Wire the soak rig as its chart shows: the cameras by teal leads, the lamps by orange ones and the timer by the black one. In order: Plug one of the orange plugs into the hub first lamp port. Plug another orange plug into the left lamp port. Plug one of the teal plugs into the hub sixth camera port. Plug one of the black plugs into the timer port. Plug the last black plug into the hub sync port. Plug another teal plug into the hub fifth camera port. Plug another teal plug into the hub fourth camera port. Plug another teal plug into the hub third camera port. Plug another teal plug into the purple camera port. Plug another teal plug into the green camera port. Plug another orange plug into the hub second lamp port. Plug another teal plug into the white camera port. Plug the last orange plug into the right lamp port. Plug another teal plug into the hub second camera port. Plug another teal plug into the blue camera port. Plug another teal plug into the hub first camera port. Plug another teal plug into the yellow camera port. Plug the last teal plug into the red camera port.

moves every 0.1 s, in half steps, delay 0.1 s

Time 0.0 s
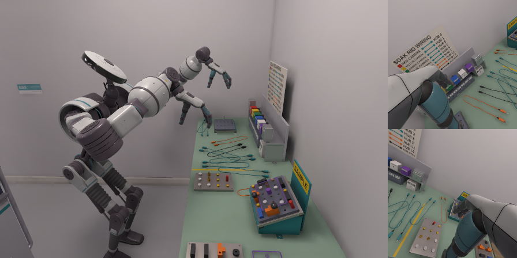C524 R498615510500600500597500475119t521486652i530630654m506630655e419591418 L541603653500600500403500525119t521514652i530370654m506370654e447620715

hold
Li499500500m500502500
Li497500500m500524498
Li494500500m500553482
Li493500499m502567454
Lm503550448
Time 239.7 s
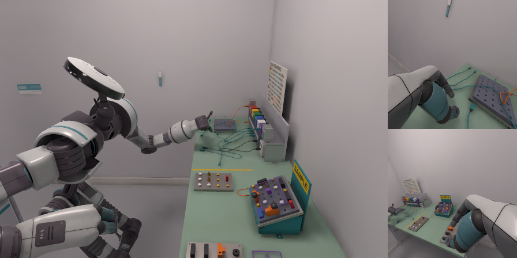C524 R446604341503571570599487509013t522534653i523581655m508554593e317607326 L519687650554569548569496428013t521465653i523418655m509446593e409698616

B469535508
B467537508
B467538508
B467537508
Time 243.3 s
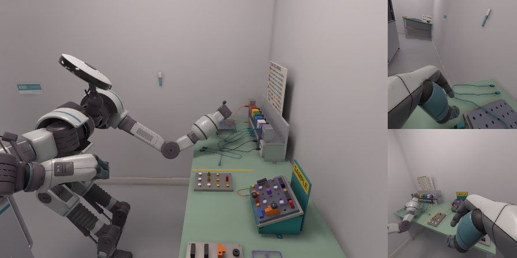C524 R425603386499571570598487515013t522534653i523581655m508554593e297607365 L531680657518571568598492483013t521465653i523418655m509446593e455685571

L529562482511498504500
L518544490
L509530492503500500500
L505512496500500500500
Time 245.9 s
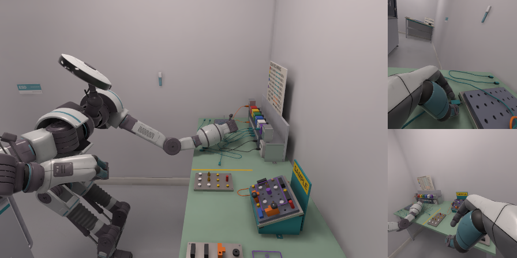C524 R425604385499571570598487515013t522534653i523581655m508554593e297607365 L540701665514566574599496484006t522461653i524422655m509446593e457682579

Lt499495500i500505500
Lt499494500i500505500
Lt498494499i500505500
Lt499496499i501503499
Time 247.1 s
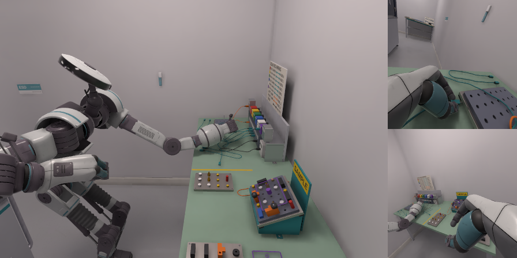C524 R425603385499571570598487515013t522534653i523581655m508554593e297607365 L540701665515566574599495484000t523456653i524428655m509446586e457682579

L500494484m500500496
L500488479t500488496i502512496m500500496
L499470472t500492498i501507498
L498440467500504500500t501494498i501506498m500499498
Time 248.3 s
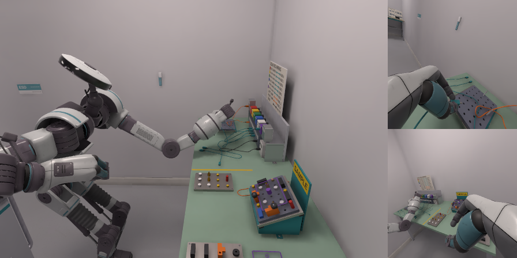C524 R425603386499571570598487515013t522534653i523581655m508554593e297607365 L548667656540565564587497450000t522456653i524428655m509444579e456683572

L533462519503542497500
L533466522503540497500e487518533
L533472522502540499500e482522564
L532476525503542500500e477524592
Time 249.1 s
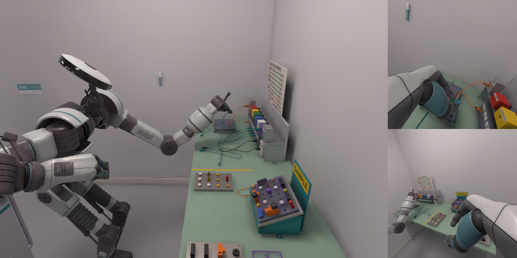C524 R425603386499571570598487515013t522534653i523581655m508554593e297607365 L563655663568564535546499411000t522455653i524428655m509444578e450689595

L535492506500544500500
L540500503500542503500
L552512499500540503500
L568524493500540503500
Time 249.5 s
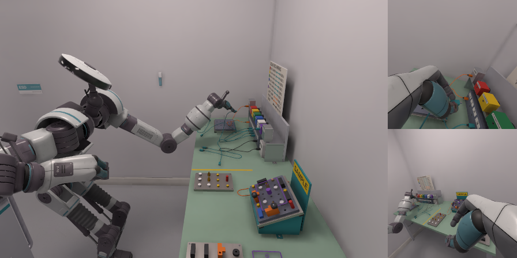C524 R425603386499571570598487515013t522534653i523581655m508554593e297607365 L571653663574566514519500402000t522455653i524428655m509444578e447689603

L577534491501534502500
L571534493500524500500
L557528495499516498500
L540520497
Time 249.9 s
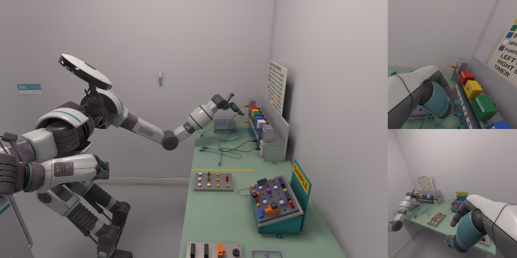C524 R426603386499571570598487515013t522534653i523581655m508554593e297607365 L585659661574567499498501400000t522456653i524428655m509444578e449685606

L523512499499504498500
L510506499
L501504502t503490497i502509497
Lt503494498i501506498
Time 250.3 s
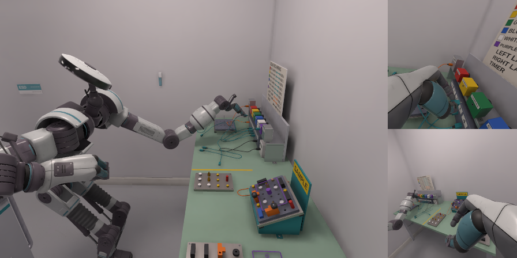C524 R425604386499571570598487515013t522534653i523581655m508554593e297607365 L590661660574567497495500400000t522456653i524428655m509444578e451683607

Lm500500501
Lt501494498
hold
hold
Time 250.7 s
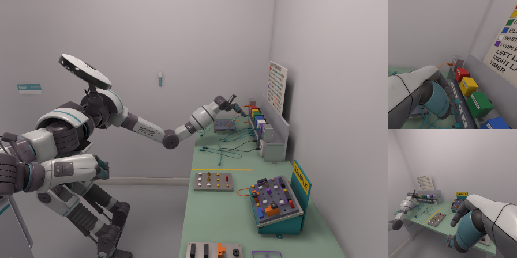C524 R425603386499571570598487515013t522534653i523581655m508554593e297607365 L590662661574567496495500400000t524456653i524427655m509444579e451683607

L502500499
hold
hold
hold
L512500495
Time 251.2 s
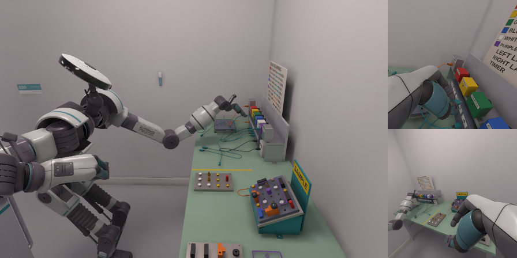C524 R425603386499571570598487515013t522534653i523581655m508554593e297607365 L590662660574567496495500400000t523456653i524427655m509444579e451683607

L523500490e511484501
L532500488e517478498
L530500489501500502500e519478497
L526500490
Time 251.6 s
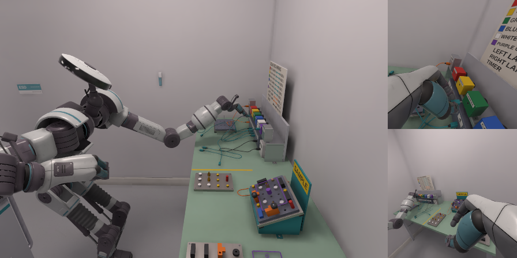C524 R425604386499571570598487515013t522534653i523581655m508554593e297607365 L594662659574567496495500400000t523456653i524427655m509444579e453681606

L520500493
L513500497
hold
hold
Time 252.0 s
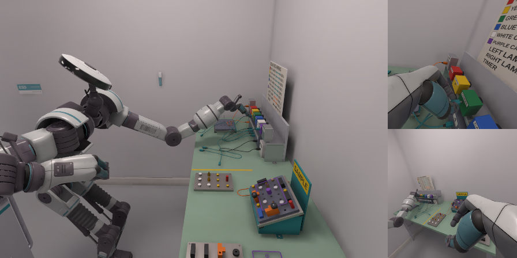C524 R425603386499571570598487515013t522534653i523581655m508554593e297607365 L598662658574567497495500400000t523456653i524427655m509444579e456677605

hold
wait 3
L501502502
L504504502
L505504503
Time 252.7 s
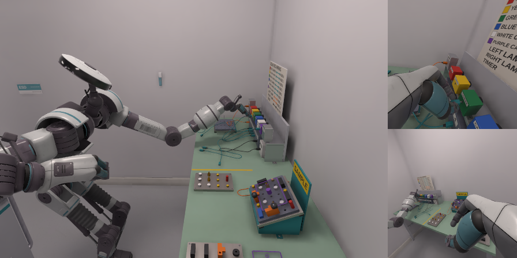C524 R425603386499571570598487515013t522534653i523581655m508554593e297607365 L598662658574567497495501400000t523456653i524427655m509444579e456677606

L507506502
L505504503
L507504502
hold
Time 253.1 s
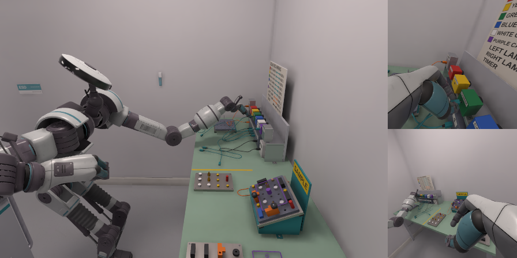C524 R425603386499571570598487515013t522534653i523581655m508554593e297607365 L600663658574567497495501400000t523456653i524427655m509444579e456676606

L506502500
Lt500492498i501508498
Li501507498
Lt501491498i501508498
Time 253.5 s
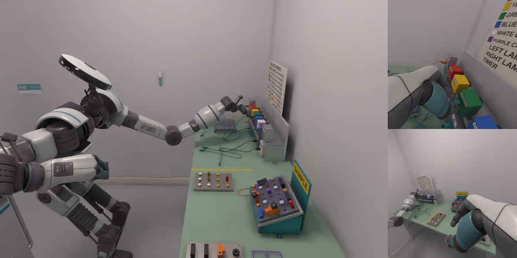C524 R425603386499571570598487515013t522534653i523581655m508554593e297607365 L600663658574567497495501400000t522456653i524427655m509444579e457676606

Lt502490497i502510497
Lt502489497i502512497m500500499
L504500499t503483494i503518493m500501500
L507500496t503479492i504522491
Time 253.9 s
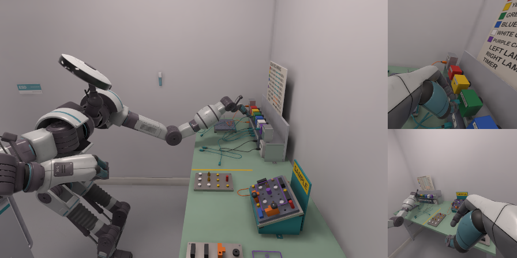C524 R425603386499571570598487515013t522534653i523581655m508554593e297607365 L600663659574567497495501400000t522455653i524427655m509444579e457676606

L509502495
L512502495t503478492m500499500
L512502492t503479493i503522492
L511502491500500500500
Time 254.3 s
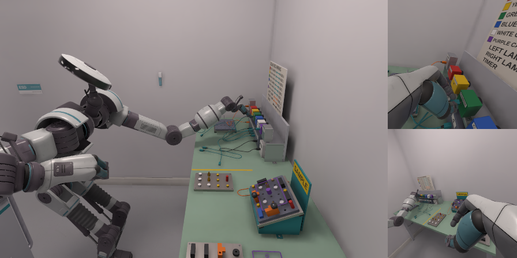C524 R425603386499571570598487515013t522534653i523581655m508554593e297607365 L601663659574567497495501400000t522454653i525427655m509444579e457675606

L511506491
L512508495
L511508498
L511506498
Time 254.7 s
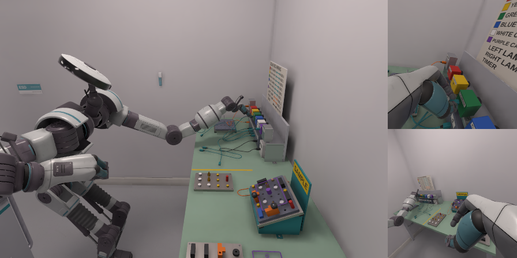C524 R425603386499571570598487515013t522534653i523581655m508554593e297607365 L601663658574567498496501400000t521453653i525427655m509444579e458675605

L513504497
L513504494t506480493i504524491
L513506491
L513510491
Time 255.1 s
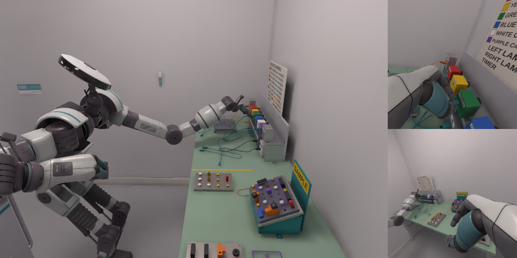C524 R425603386499571570598487515013t522534653i523581655m508554593e297607365 L601663658574567497496501400000t520453653i526427655m509444579e458674605

hold
hold
Lt508481493
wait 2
L514512488t509479493i501526489
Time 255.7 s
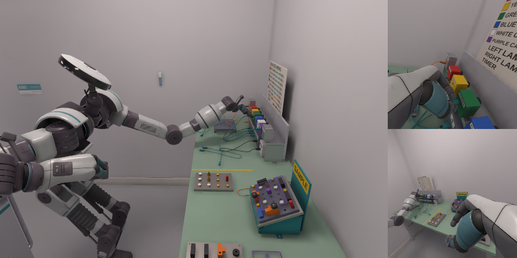C524 R425603386499571570598487515013t522534653i523581655m508554593e297607365 L602663658574567498496501400000t521453652i528427655m509444579e458674605

L514514485i501527489
L514514485t509479492i501526489
L514512488t509478492i503525490
L513514491
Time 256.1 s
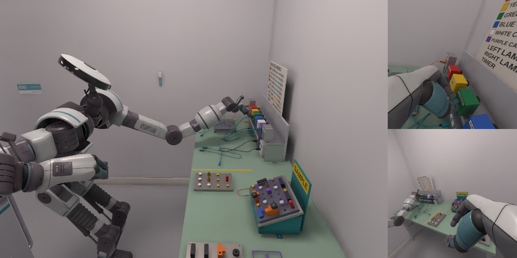C524 R425603386499571570598487515013t522534653i523581655m508554593e297607365 L602663657574567498496501400000t522454653i524427655m509444579e458674604

L515514492
L514514495
L516510497
L516510494
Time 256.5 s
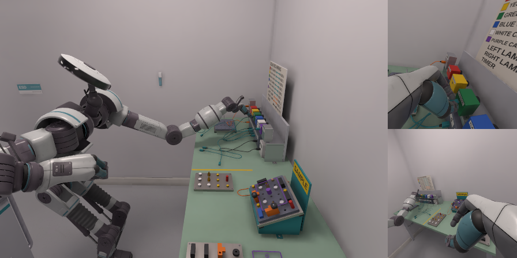C524 R425603386499571570598487515013t522534653i523581655m508554593e297607365 L602663657574567498496501400000t523454653i524427655m509444579e458674604

L516508491
L513510491
L513512491
hold
hold
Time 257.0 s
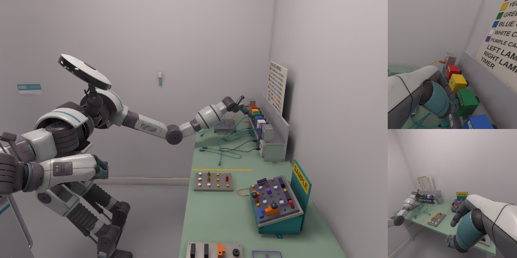C524 R425603386499571570598487515013t522534653i523581655m508554593e297607365 L603663657574567498496501400000t524454653i524427655m509444579e459674604

L507508496t505482494i503519493
L504504499t502494498i501506498
L504502499t500501500i500499500
hold
Lt500501500
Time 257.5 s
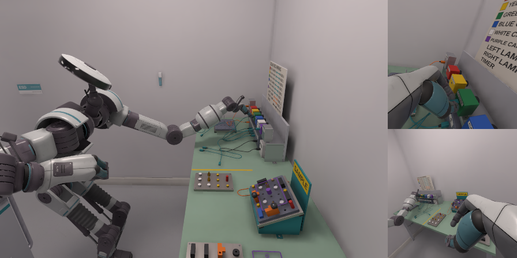C524 R425603386499571570598487515013t522534653i523581655m508554593e297607365 L603663657574567497496501400000t524455653i524426655m509444579e459674605

Lt500501500i500500499
Lt500503500i500498500
Lt499507500i499495500m500501503
Li499495500m500501504
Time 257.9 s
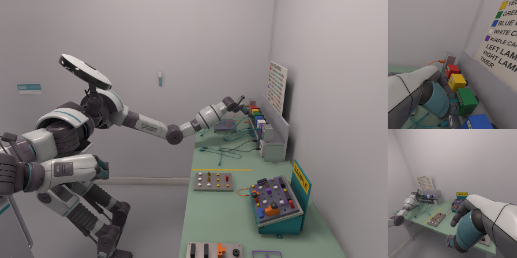C524 R425603386499571570598487515013t522534653i523581655m508554593e297607365 L603663657574567497495501400003t523458653i524423655m509444579e459674604

Lt498504500m500502509
Li500501500m500501505
Li500502500m500500503
R503498503 L497500500m500500503
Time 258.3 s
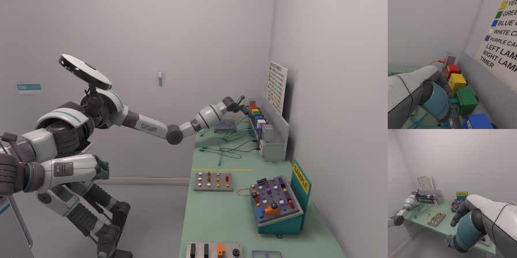C524 R425603386499571570598487515013t522534653i523581655m508554593e297607365 L603663657574567497495501400009t522463653i523420655m509446587e459674604

R513490518497506497500 L487492501
R527478540493514495500 L474482501
R541464565490522495500 L456470504m500500503
R553458581489524494500 L442464503
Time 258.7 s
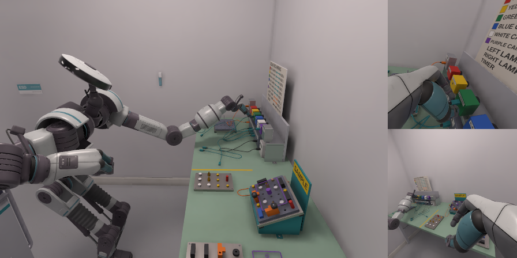C524 R429601390504573568599486509013t522534653i523581655m508554593e297606365 L600661657574567497495501400009t521463653i523421655m509446589e458675605

R562462592491524492500 L430460487500498500500m500500503
R568472592492520494500 L424460465499496498500e472542490
R572490591493512498500 L420458445
R575504591494506502500e582484466 L416454441498496501500
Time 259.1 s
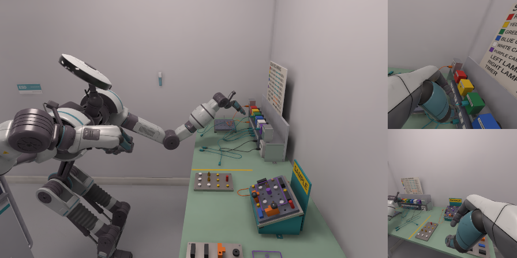C524 R442594408516577561598483496013t522534653i523581655m508554593e301600363 L585653653575566498497500400009t521463653i523421655m509446593e452683604

R576516593497500505500e603496460 L416454435498496501500
R576524590498496510500e623508458 L419454433498494501500
R576532590499494511500e639522461 L422450430497496500500e488516489
R574534587499492511500 L424450426497496500500e491510508
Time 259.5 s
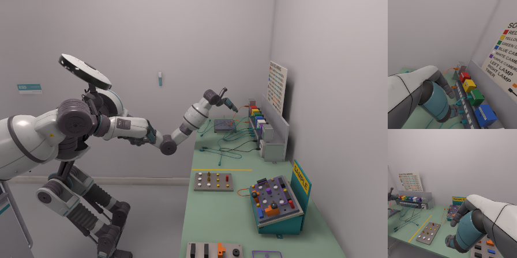C524 R456598427510580559599489498013t522534653i523581655m508554593e321599356 L568643640576565500501500400009t521463653i523421655m509446593e448690598

R561526572499492508500 L427450423498496501500e497504500
R543518552500496506500 L430452420498496501500e506500476
R521510527500498503500 L432448416497496500500e509496462
R505504509 L430446415499494498500e512494460
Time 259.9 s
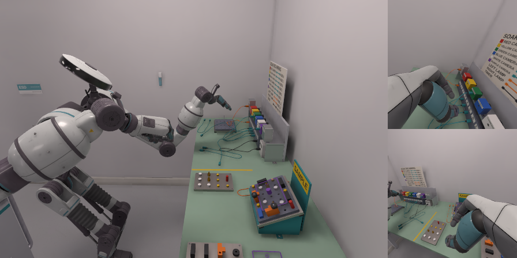C524 R467603440503581559600495502013t522534653i523581655m508554593e347606351 L554633624576565502504499400008t521463653i523421655m509446593e447692597

L430446415500494497500e512492460
L433450415500494494500e513494451
L436450415502492493500e512494438
L436454412503492492500e511492440
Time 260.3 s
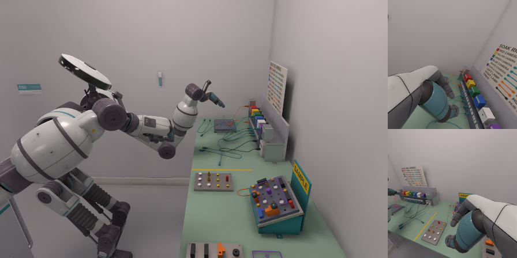C524 R467603440503581559600495503013t522534653i523581655m508554593e349607351 L542623609578562505507499400008t521463653i523421655m509446593e448692588

L433450412505492490500e510490451
L430452415505490490500e506492447
L430454415505490488500e503494425
L430456415507490486500e496496413
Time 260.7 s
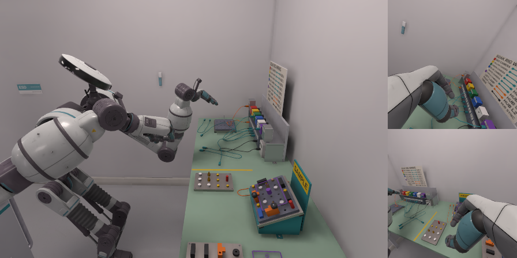C524 R467603441503581559600495503013t522534653i523581655m508554593e349607351 L527613590582555513514501401008t521463653i523421655m509446593e450691577

L430458412509490486500e491498414
L429458413509490486500e489496421
L427462415510490484500e489498430
L426464416510490484500e487498437
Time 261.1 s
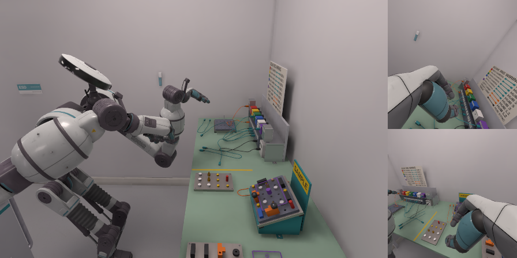C524 R467603440503581559600495503013t522534653i523581655m508554593e349607351 L512604573586546521521505402008t521463653i523421655m509446593e449690561

L425470414511490485500e483500441
L427474415511490485500e479502446
L438484427509490486500e481506458
L454492447508492491500e485506471
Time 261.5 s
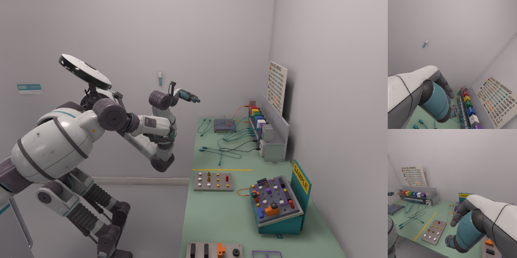C524 R467603440503581559600495503013t522534653i523581655m508554593e349607351 L498597556589534530528510404008t521463653i523421655m509446593e445691549

L476500473
L494500490
hold
hold
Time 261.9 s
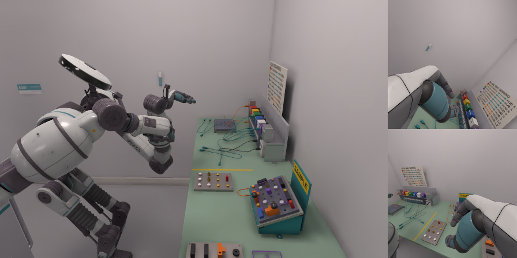C524 R467603441503581559600495503013t522534653i523581655m508554593e349607351 L493597551589531533531511406008t521463653i523421655m509446593e443692545

hold
hold
hold
R502500499
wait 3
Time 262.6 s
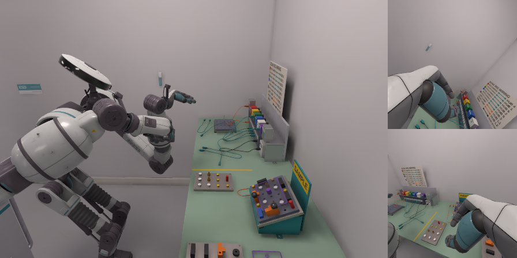C524 R467603440503581559600495503013t522534653i523581655m508554593e349607351 L493597551589531533531511406008t521463653i523421655m509446593e443691544

hold
B500502501
B501506503
B501510505
B500514507
B500517508
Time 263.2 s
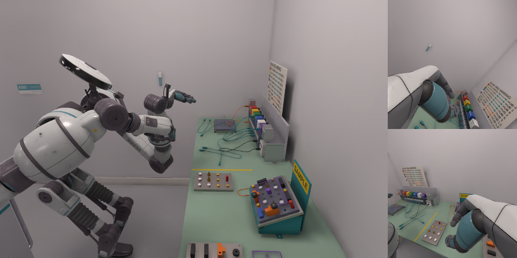C524 R468603443502581559600495503013t522534653i523581655m508554593e351607353 L493597553589531534532511406008t521463653i523421655m509446593e444691547

B500520510
B501523511
B500526512
B500529513
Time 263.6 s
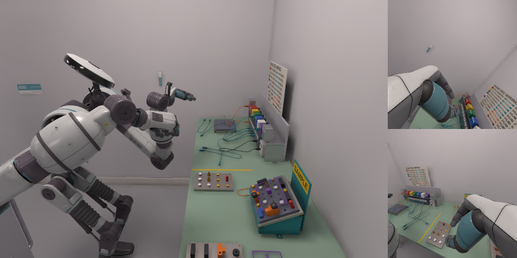C524 R471603454501581559600495506013t522534653i523581655m508554593e356607362 L493597566588531536534511407008t521463653i523421655m509446593e444691558

B500531515
B501533516
B501535517
B500537518
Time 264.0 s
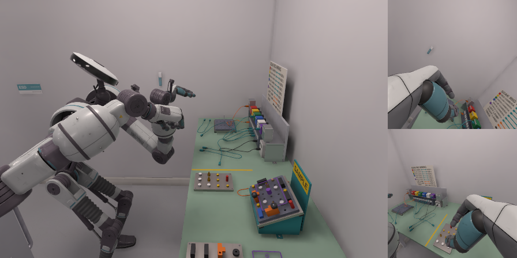C524 R475603472498581559599495510013t522534653i523581655m508554593e364607375 L492597585587531539538511408008t521463653i523421655m509446593e443691574

B500539519
B500540519
B500541519
B500542520
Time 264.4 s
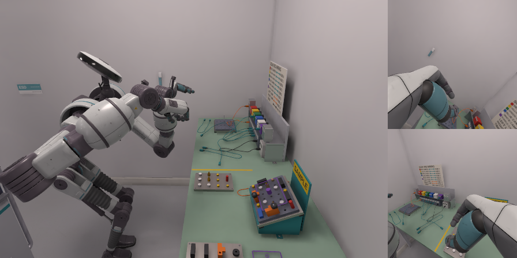C524 R478603495495581559599495515013t522534653i523581655m508554593e372607392 L490597608584531544543511410008t521463653i523421655m509446593e442691596

B501542521
B501542521
B500542520
B500542519
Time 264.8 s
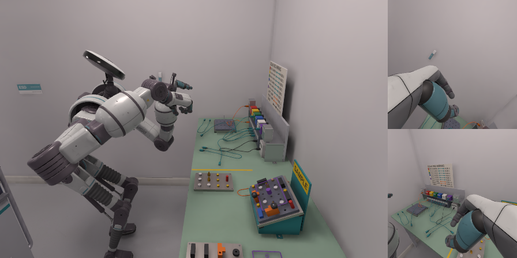C524 R481603521492581559598495521013t522534653i523581655m508554593e381607411 L486597634582531549548511413008t521463653i523421655m509446593e439691618

B500541519
B500540519
B500538519
B501536518
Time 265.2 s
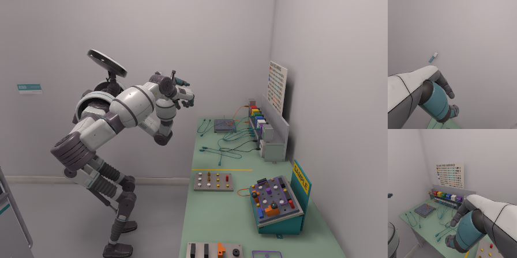C524 R482603545489581558596495526013t522534653i523581655m508554593e388607431 L481597659579531553552511415008t521463653i523421655m509446593e434691641

B501534517
B501532515
B500530514
R499500498 B500528513
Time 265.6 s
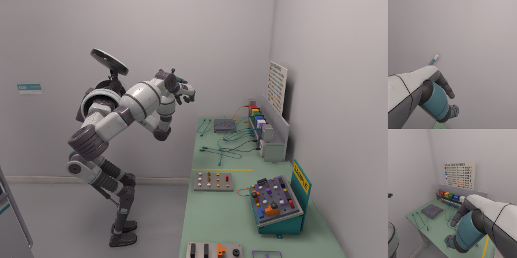C524 R482603567486581557595495531013t522534653i523581655m508554593e394607447 L476597680576531557556511418008t521463653i523421655m509446593e430691659

B500525512
B500522510
B500518509
B501515507
